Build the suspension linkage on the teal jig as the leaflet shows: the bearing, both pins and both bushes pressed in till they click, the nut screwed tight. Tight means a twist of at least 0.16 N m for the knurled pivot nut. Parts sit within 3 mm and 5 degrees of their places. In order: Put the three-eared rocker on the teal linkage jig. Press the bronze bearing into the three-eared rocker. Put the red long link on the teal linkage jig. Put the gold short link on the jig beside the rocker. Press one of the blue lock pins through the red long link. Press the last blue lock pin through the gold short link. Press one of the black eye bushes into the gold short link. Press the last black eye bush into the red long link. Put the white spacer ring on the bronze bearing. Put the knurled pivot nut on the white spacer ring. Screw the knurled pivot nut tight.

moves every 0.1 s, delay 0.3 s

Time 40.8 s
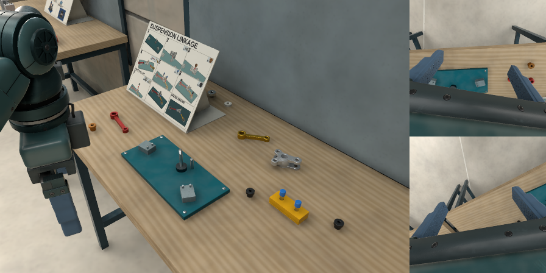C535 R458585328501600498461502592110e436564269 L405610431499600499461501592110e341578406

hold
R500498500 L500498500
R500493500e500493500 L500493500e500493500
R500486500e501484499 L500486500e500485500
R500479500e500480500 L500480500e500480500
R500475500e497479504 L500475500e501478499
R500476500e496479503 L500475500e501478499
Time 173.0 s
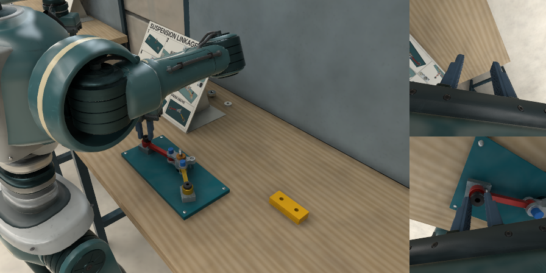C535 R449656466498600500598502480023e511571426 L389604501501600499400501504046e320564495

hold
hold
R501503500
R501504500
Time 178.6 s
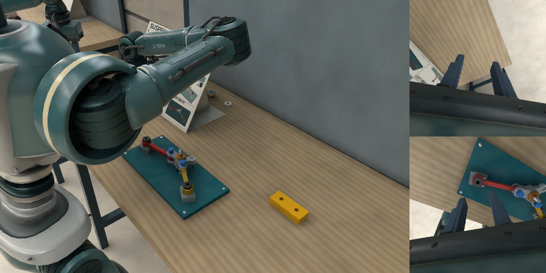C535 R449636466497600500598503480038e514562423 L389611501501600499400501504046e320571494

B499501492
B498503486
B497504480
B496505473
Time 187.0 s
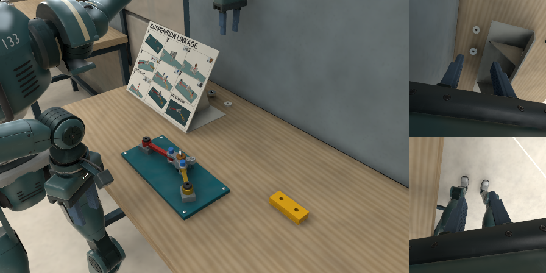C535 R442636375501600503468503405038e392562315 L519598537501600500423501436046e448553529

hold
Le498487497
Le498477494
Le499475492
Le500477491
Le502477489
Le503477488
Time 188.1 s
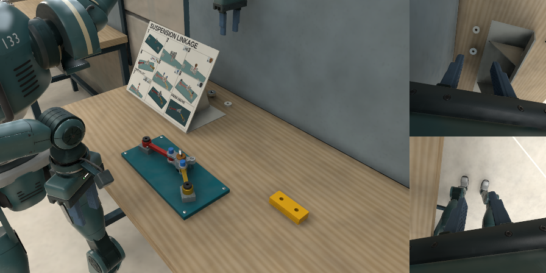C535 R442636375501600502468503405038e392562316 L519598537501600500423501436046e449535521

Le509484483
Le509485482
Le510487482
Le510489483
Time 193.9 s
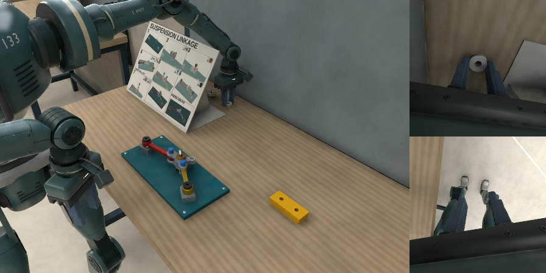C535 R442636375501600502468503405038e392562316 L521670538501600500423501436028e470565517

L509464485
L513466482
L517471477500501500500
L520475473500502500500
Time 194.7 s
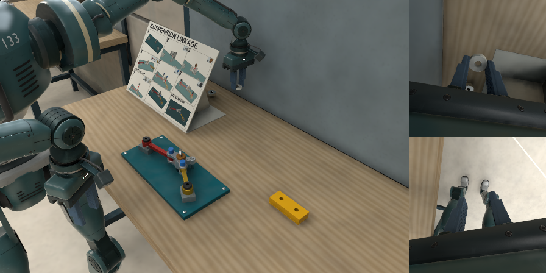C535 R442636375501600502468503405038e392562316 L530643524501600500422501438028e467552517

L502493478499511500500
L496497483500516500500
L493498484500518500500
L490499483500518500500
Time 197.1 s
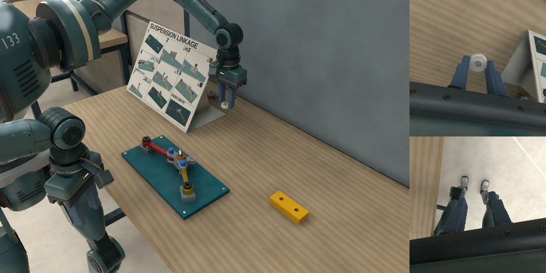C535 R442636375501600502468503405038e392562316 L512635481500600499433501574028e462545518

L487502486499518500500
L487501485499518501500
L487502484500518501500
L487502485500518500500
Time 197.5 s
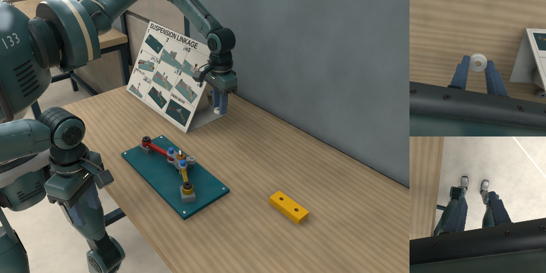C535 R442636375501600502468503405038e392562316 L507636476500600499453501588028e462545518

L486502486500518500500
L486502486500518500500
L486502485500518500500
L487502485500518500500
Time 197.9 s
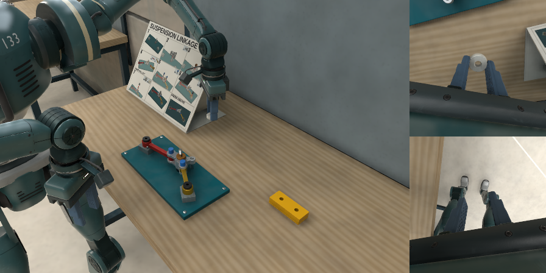C535 R442636375501600502468503405038e392562316 L502637469499600499484501599028e464547518

L487502485500518500500
L487501485500518500500
L487501486500518500500
L487502485500518501500
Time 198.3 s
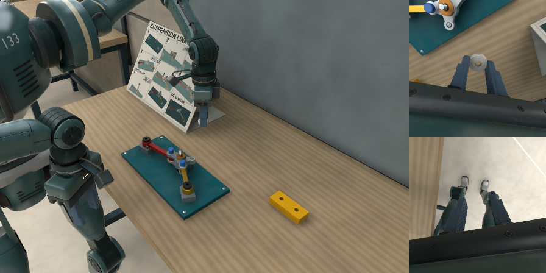C535 R442636375501600502468503405038e392562316 L497638463499600499512501599028e466550518

L487505486500518500500
L487507486500518500500
L487508486500518500500
L488510485500518500500
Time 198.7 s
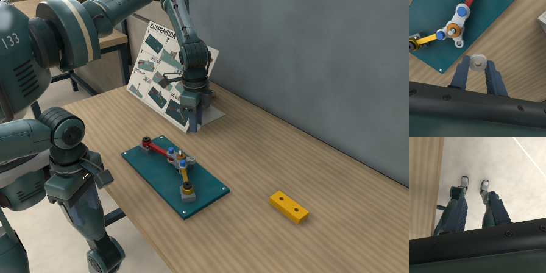C535 R442636375501600502468503405038e392562316 L492638457498600500539501592028e469554517

L488511486500518500500
L489511487500518500500
L491509490500514500500
L494505492500509500500
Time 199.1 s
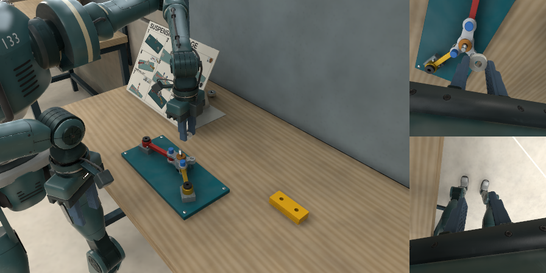C535 R442636375501600502468503405038e392562316 L488643450499600500563500577028e473563514

L497502496500505500500
hold
hold
L500501501
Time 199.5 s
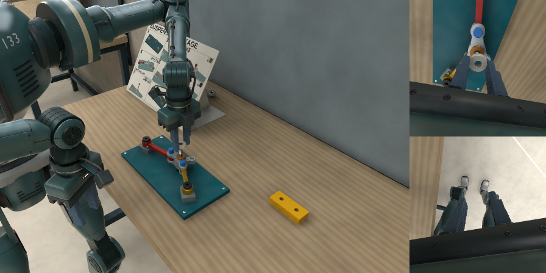C535 R442636375501600502468503405038e392562316 L486646446499600501577501564028e475569513

L500502501
L500503501
L500504501
L500505501
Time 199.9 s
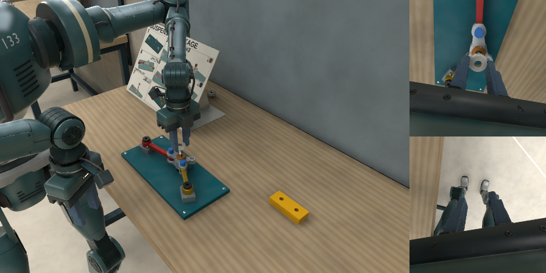C535 R442636375501600503468503405038e392562316 L486646446499600501577501564028e475569513

L500504500
L500504500
L500504500
L500503500
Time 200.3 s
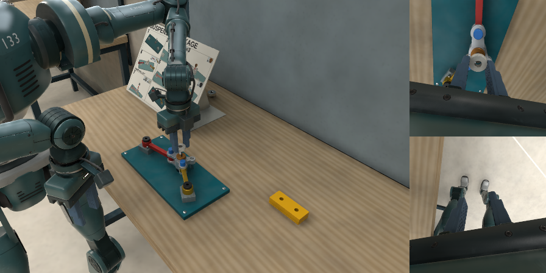C535 R442636375501600503468503405038e392562316 L486648446499600501577501564028e475569513

L500502501
hold
hold
L500501500
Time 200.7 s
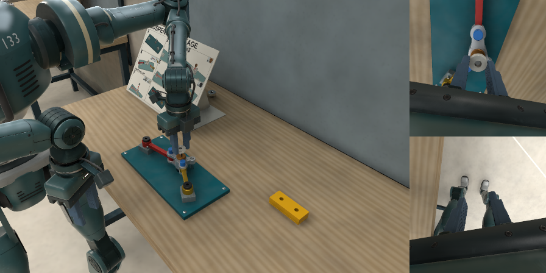C535 R442636375501600503468503405038e392562316 L486650447499600501577501564028e476570513

L500503500
L500506500
L500507499
L500508500
L499508501
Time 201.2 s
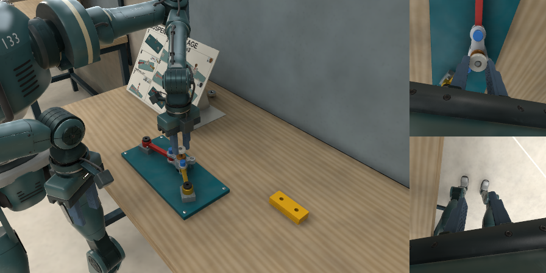C535 R442636375501600503468503405038e392562316 L485650447499600501577501564028e476570513

L499506500
L500504500
hold
hold
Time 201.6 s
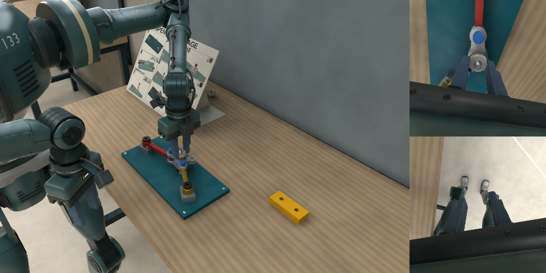C535 R442636375501600503468503405038e392562316 L485654446499600500577501564028e476572512

L500501500500500500520
hold
hold
hold
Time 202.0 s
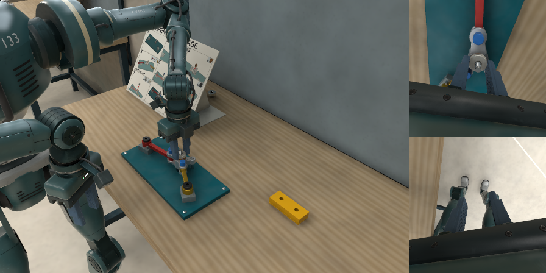C535 R442636375501600503468503405038e392562316 L485654446499600500577501564029e476572512

hold
L500500500
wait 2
L500490500
L501479501
L506473505
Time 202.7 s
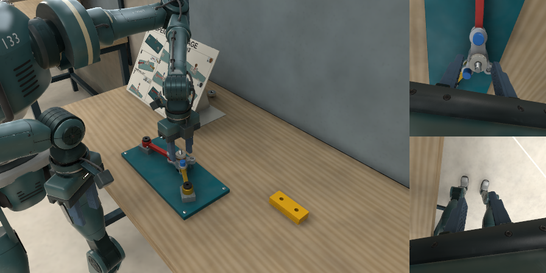C535 R442636375501600503468503405038e392562316 L485655446499600500577501564048e476573512

L513472510
L521479517
L528487523
L532491526
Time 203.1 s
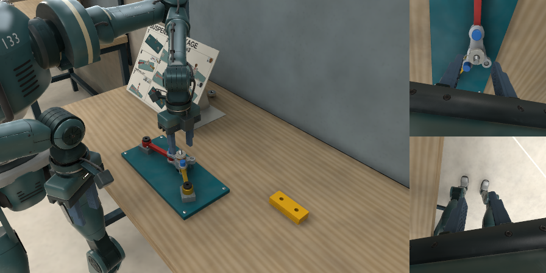C535 R442636375501600503468503405038e392562316 L487645448499600500577500564048e474563514

L534492527
L534492528
L533491528
L532493528
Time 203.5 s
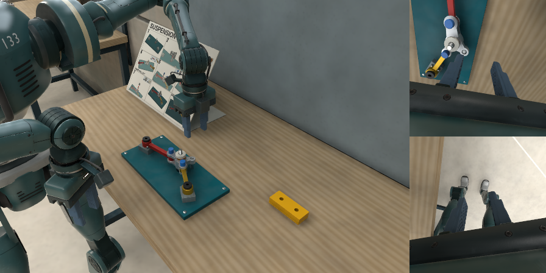C535 R442636375501600503468503405038e392562316 L500639458499600500577501564048e468552516

L531495528
L531498529
L531499529
L532500529
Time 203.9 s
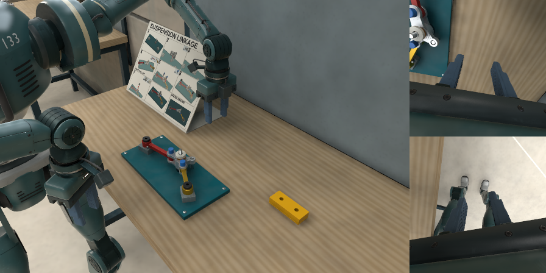C535 R442636375501600503468503405038e392562315 L514636471499600500577501564048e466550517

L532500529
L533500529
L534500528
L534500527
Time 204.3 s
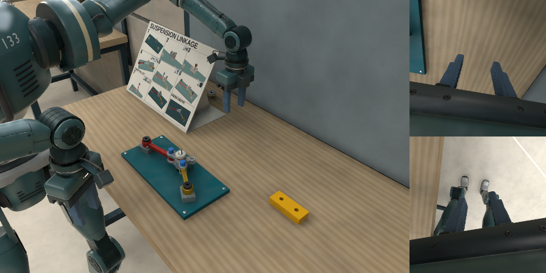C535 R442636375501600503468503405038e392562315 L528635484498600500577501564048e468553517

L533500528
L528499528
L522499528
L509499530
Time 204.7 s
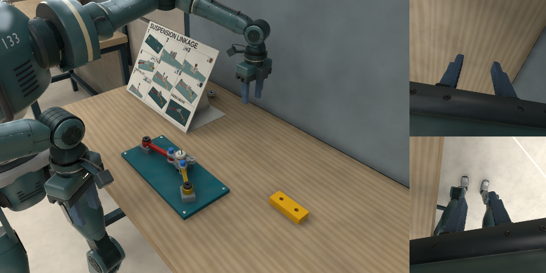C535 R442636375501600503468503405038e392562315 L543635497498600500577501564048e473563515

L495500532
L483501534
L475502534
L472502535
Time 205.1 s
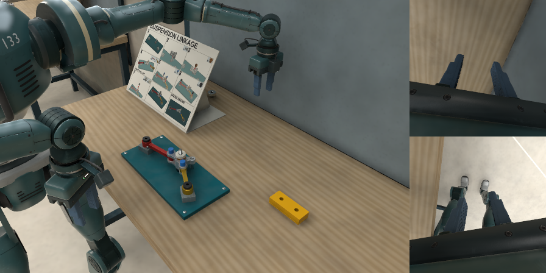C535 R442636375501600503468503405038e392562315 L550635510498600500577501564048e474565514

L472502534
L472503533
L473503533
L473503534
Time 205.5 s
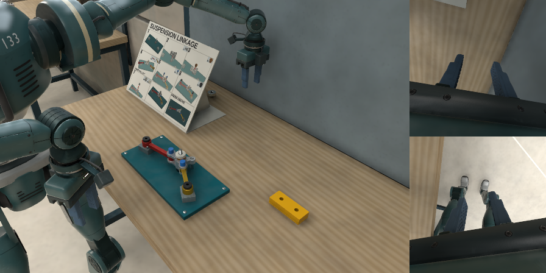C535 R442636375501600503468503405038e392562315 L539636526499600501577500564048e466552518

L473503533
L474505532
L476508532
L478515530
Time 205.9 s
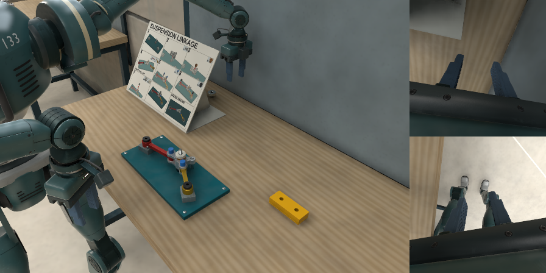C535 R442636375501600503468503405038e392562315 L528637539499600500577500564048e460547521

L479523527
L480529524
L482530521
L487525516
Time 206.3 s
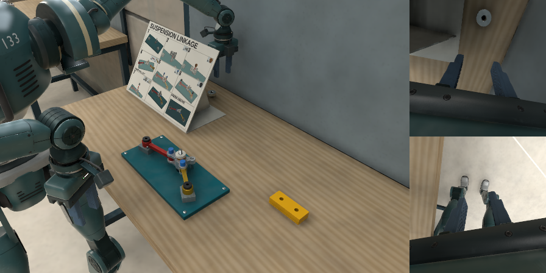C535 R442636375501600503468503405038e392562315 L516643554499600500577501564048e455549524

L491518511
L495509505
hold
hold
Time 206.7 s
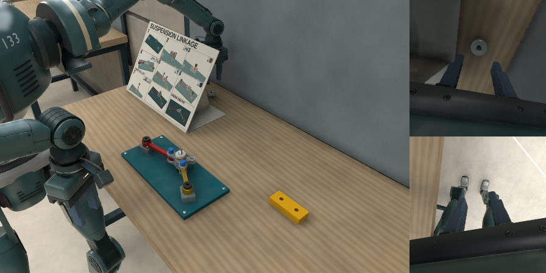C535 R442636375501600503468503405038e392562315 L509654562499600500577501564048e455554526

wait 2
L500503500
L501507500
L501511499
L501513498
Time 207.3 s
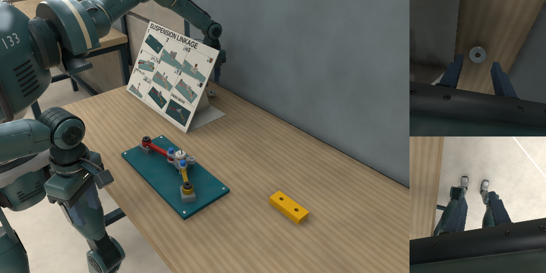C535 R442636375501600502468503405038e392562316 L508656563499600501577501564048e455556526

L501514499
L502514500
L501514500
L500513499
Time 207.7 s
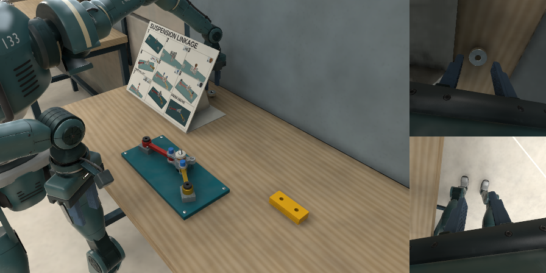C535 R442636375501600503468503405038e392562316 L508661563499600500577501564048e457558526

L500509500
L500506500
L500503500
hold
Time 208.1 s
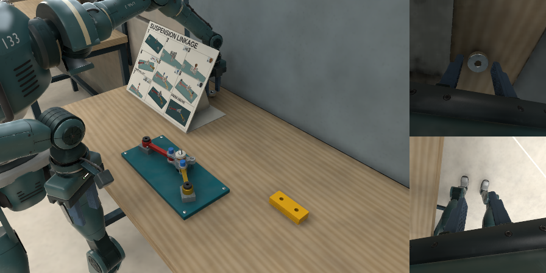C535 R442636375501600503468503405038e392562316 L508667563499600500577501564048e460563524

hold
L500500500500500500460
L500500500500500500460
L500500500500500500460
L500500500500500500461
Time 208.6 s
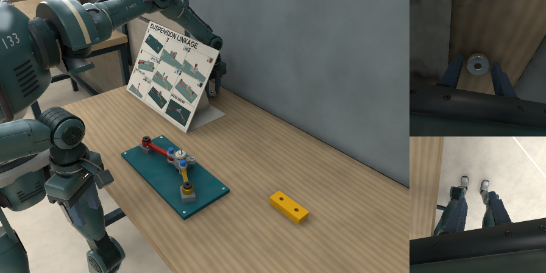C535 R442636375501600503468503405038e392562316 L509668562499600500577501564048e461564524

hold
hold
hold
hold
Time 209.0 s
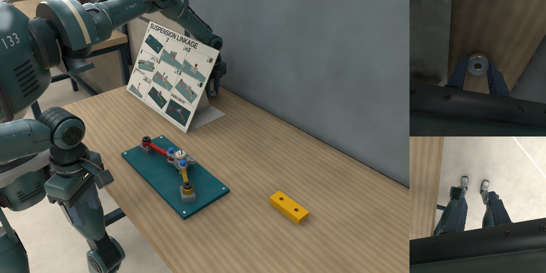C535 R442636375501600503468503405038e392562316 L509668562499600500577501564033e461564524

L500490500
L500479499
L503468496
L509462490
L514464484
L517469479
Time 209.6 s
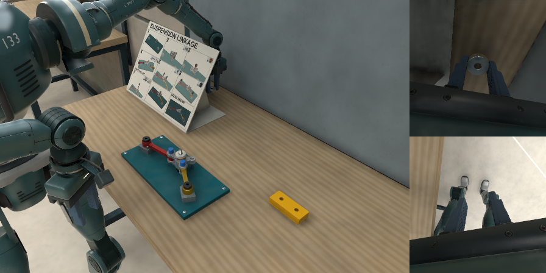C535 R442636375501600502468503405038e392562316 L509660562499600501577500564033e457558526

L519472476
L521474475
L523479473
L524486470
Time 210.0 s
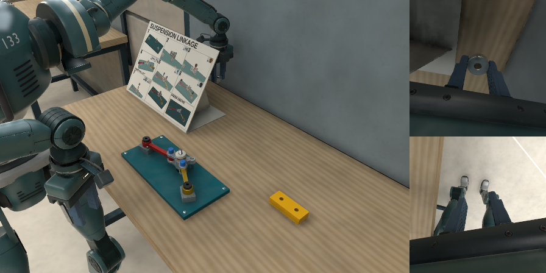C535 R442636375501600502468502405038e392562316 L516645553499600501577500564033e455550525

L525493467
L526496467
L528496466
L528495466
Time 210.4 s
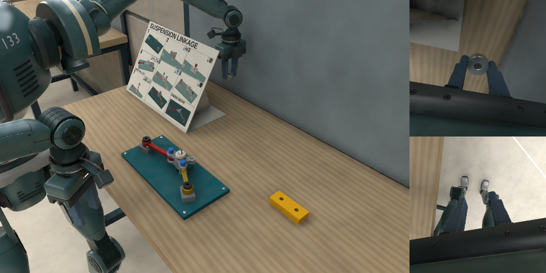C535 R442636375501600502468502405038e392562316 L526639542499600501577500564033e458549523

L528495466
L527496466
L526497466
L524497466
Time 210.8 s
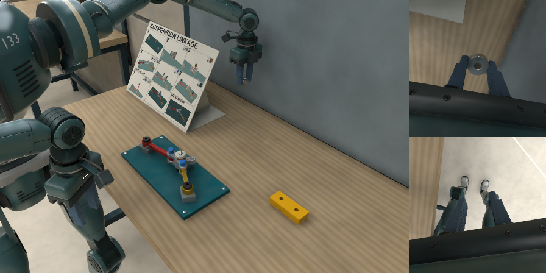C535 R442636375501600502468502405038e392562316 L540636525499600501577501564033e467556519

L517497467500498500500
L509497470500495500500
L499497475500489500500
L490498480500484500500
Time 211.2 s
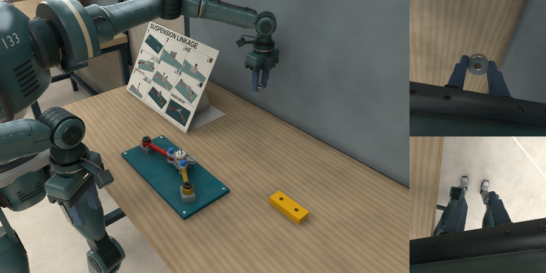C535 R442636375501600502468502405038e392562316 L550635510498600501576501565033e474567514

L484500482500482500500
L481500482499482500500
L480499482499482500500
L479498482500481500500
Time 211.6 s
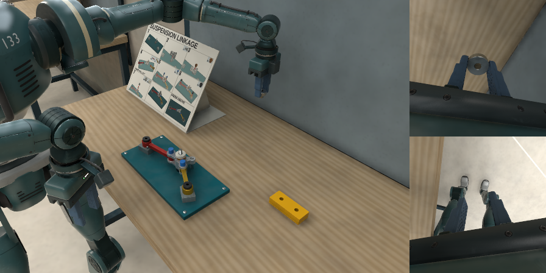C535 R442636375501600502468503405038e392562316 L547634502498600501563500578033e474567514

L479499482500481500500
L479499482499482500500
L479499482499482500500
L479499483500482501500
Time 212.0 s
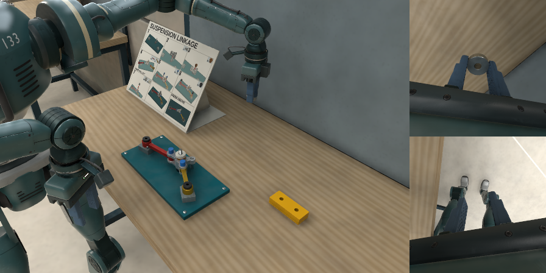C535 R442636375501600503468503405038e392562316 L535634492499600500535500594033e470559517

L479500483500481501500
L480500482500481500500
L481500482500482500500
L481499482499482500500
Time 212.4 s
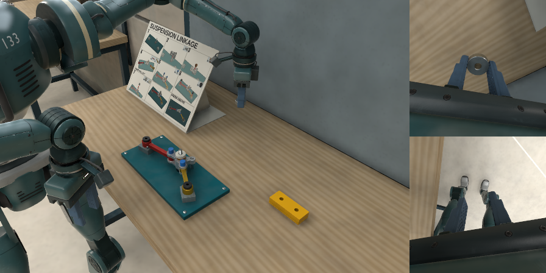C535 R442636375501600502468503405038e392562316 L525634484499600500508501600033e467554518

L480500483499481500500
L480501484500481500500
L480501484500482500500
L479500483500482500500
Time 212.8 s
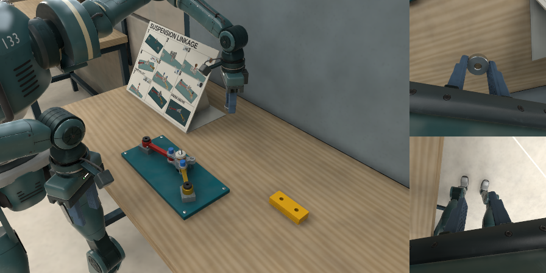C535 R442636375501600502468503405038e392562316 L515634475500600499479501598033e465551518

L479500483500482501500
L480501484500481501500
L479502483499481500500
L479502482499482500500
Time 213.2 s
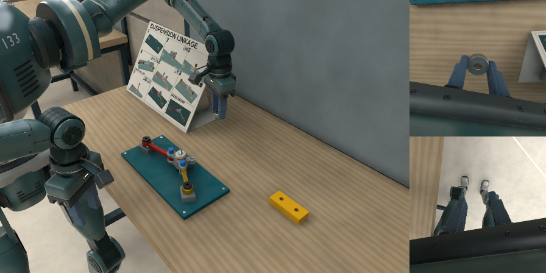C535 R442636375501600502468503405038e392562316 L505634467500600499453501588033e465550518

L480501482500482500500
L480502483500481500500
L481503484500481500500
L482505485500482500500
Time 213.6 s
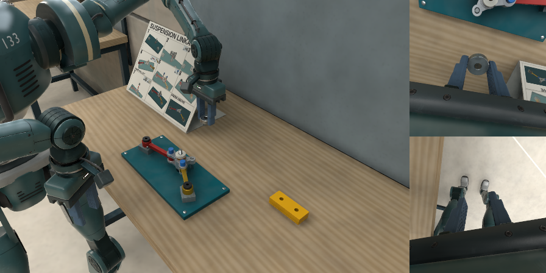C535 R442636375501600502468503405038e392562316 L496635459500600499432501574033e466550518

L477512481500483501500
L473519479500485501500
L478518482500488500500
L486513488499492500500
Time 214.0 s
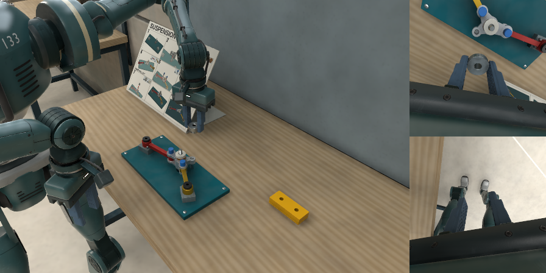C535 R442636375501600502468503405038e392562316 L488637450500600499414501552033e469554517

L493506494499496500500
hold
L500500500
hold
